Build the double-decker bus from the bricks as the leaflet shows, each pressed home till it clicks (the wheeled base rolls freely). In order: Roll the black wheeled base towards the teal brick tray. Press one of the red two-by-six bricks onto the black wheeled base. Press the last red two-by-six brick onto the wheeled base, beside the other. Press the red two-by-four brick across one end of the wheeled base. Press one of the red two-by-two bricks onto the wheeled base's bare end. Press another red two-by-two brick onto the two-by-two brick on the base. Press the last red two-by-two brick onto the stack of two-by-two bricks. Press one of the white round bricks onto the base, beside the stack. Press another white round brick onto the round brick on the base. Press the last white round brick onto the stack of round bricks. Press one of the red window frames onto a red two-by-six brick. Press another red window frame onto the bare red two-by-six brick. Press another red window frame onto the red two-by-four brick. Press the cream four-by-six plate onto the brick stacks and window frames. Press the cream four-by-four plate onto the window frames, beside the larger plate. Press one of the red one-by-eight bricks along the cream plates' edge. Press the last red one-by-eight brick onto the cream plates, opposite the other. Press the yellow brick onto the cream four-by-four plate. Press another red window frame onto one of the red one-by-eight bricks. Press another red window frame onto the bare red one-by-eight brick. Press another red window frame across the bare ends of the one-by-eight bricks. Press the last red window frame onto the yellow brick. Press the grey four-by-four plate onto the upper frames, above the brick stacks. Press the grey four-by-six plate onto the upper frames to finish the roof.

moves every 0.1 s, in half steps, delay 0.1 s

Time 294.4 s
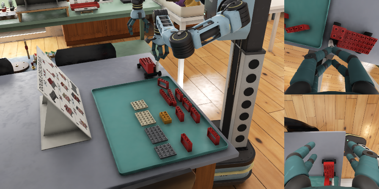C531 R493645679500600501596500530080t519452631i519548631m481548631r481452631e548603730 L522658609500600500446500584000t518505631i519494631m481494631r481506631e541610534

R509506467495500498500t500505500i500496500m500496500r500504500 L502494496t500488494i500518490m500516491r500484491
R514512440490500498500t500506500 L502492496t500488494i500519490m500517491r500483491
R519518419486500496500i500496500m500496500r500504500 L503490497t500487493i500520488m500518490r500482490
R523522405483500494500t500506500i500496500m500496500r500504500
R524524399481500494500t500506500i500496500m500496500r500504500
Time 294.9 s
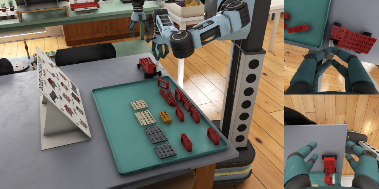C531 R495647670501600496596500529071t519457631i519544631m481545631r481455631e546605728 L522656608500600500445500584000t518505631i519495631m481495630r481505630e541610534

R526522400481500494500i500496500m500496500r500504500 Li500520489
R527520400480500495500t500505500i500496500m500495500r500504500 Lt500487494
R527520400480500495500t500505500i500496500m500495500r500504500
R526518400480500495500t500505500i500495500m500495500r500505500
R524520399481500494500t500505500i500495500m500495500r500505500
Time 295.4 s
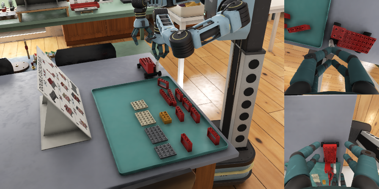C531 R500652649505598483596500529057t519465631i519539631m481539631r481460631e541611721 L522656608500600500446500584000t518505631i519495631m481495630r481505630e541610534

R521522400481500494500t500505500i500495500m500495500r500505500
R519530414483500494500t500505500i500495500m500495500r500505500
R516540435484500497500t500505500i500495500m500495500r500505500
R511544461488500497500t500505500i500495500m500495500r500505500
R508540482490500498500t500505500i500495500m500495500r500505500
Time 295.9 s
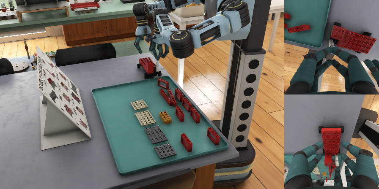C531 R503658632510595472595499530043t519473631i519532631m481532631r481467631e538617712 L522656608500600500446500584000t518505631i519495631m481495630r481505630e541610534

R504526495t500505500i500495500m500495500r500505500
Rt500505500i500494500m500494500r500505500
Rt500505500i500494500m500494500r500506500
Rt500505500i500494500m500494500r500506500
Rt500505500i500494500m500494500r500506500
